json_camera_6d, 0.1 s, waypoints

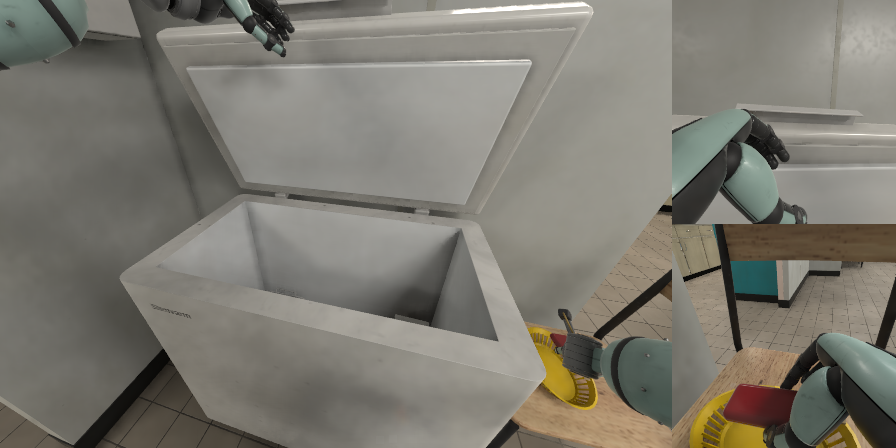R 622 342 630, 16 42 89, 96 13 -24, 25, tips 15 18 124, 16 72 125, 6 44 65, -10 42 57. L -94 -325 419, 75 37 55, -7 87 -49, 52, tips 15 -13 125, 21 -80 126, 4 -80 125, -13 -81 121. Camera 1191, 0 -86 -52
{"right": {"position": [0.622, 0.342, 0.630], "rotation": [0.218, -0.897, 0.384, 0.962, 0.133, -0.236], "gripper": 0.025, "thumb": [0.015, 0.018, 0.124], "index": [0.016, 0.072, 0.125], "middle": [0.006, 0.044, 0.065], "ring": [-0.010, 0.042, 0.057]}, "left": {"position": [-0.094, -0.325, 0.419], "rotation": [0.657, -0.326, -0.679, -0.069, 0.872, -0.485], "gripper": 0.052, "thumb": [0.015, -0.013, 0.125], "index": [0.021, -0.080, 0.126], "middle": [0.004, -0.080, 0.125], "ring": [-0.013, -0.081, 0.121]}}

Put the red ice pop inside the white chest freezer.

{"right": {"position": [0.617, 0.325, 0.619], "rotation": [0.228, -0.900, 0.372, 0.960, 0.144, -0.240], "gripper": 0.010, "thumb": [0.018, 0.039, 0.119], "index": [0.018, 0.051, 0.119], "middle": [0.006, 0.046, 0.063], "ring": [-0.010, 0.043, 0.056]}, "left": {"position": [-0.094, -0.324, 0.418], "rotation": [0.657, -0.327, -0.679, -0.069, 0.871, -0.486], "gripper": 0.052, "thumb": [0.015, -0.013, 0.125], "index": [0.021, -0.080, 0.125], "middle": [0.004, -0.080, 0.125], "ring": [-0.013, -0.081, 0.121]}}
